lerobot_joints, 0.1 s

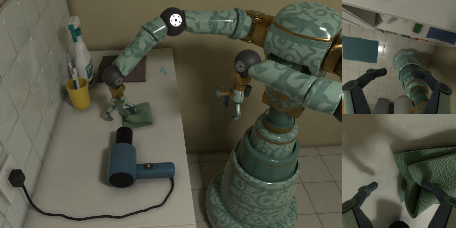R joints -66 140 22 56 142 -59 -157, 473 -383 16, -3 2 -100, -84 54 4, 63, tips 0 -37 90, 0 37 90. L joints 106 16 -90 111 -87 84 -31, 341 -50 140, 11 -9 -99, -59 -81 0, 32, tips 0 22 85, 0 -21 85. Torso joints 321. Camera 924 237 719, -55 -49 -68, -66 75 0
{"right_j1.pos": -66.1, "right_j2.pos": 139.9, "right_j3.pos": 21.6, "right_j4.pos": 55.5, "right_j5.pos": 141.9, "right_j6.pos": -59.3, "right_j7.pos": -156.7, "right_grip.pos": 75, "right_thumb_x.pos": 0.0, "right_thumb_y.pos": -36.7, "right_thumb_z.pos": 90.4, "right_index_x.pos": 0.0, "right_index_y.pos": 36.7, "right_index_z.pos": 89.8, "left_j1.pos": 106.0, "left_j2.pos": 16.3, "left_j3.pos": -90.1, "left_j4.pos": 111.0, "left_j5.pos": -87.4, "left_j6.pos": 84.5, "left_j7.pos": -31.0, "left_grip.pos": 39, "left_thumb_x.pos": 0.0, "left_thumb_y.pos": 21.8, "left_thumb_z.pos": 84.9, "left_index_x.pos": 0.0, "left_index_y.pos": -21.4, "left_index_z.pos": 84.8, "t1.pos": 321.3}

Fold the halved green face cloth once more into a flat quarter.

{"right_j1.pos": -66.3, "right_j2.pos": 140.6, "right_j3.pos": 20.8, "right_j4.pos": 54.7, "right_j5.pos": 142.6, "right_j6.pos": -58.4, "right_j7.pos": -157.0, "right_grip.pos": 79, "right_thumb_x.pos": 0.0, "right_thumb_y.pos": -35.8, "right_thumb_z.pos": 90.6, "right_index_x.pos": 0.0, "right_index_y.pos": 49.0, "right_index_z.pos": 87.2, "left_j1.pos": 106.0, "left_j2.pos": 16.3, "left_j3.pos": -90.1, "left_j4.pos": 110.9, "left_j5.pos": -87.3, "left_j6.pos": 84.5, "left_j7.pos": -31.0, "left_grip.pos": 39, "left_thumb_x.pos": 0.0, "left_thumb_y.pos": 21.9, "left_thumb_z.pos": 84.7, "left_index_x.pos": 0.0, "left_index_y.pos": -21.2, "left_index_z.pos": 84.7, "t1.pos": 320.6}
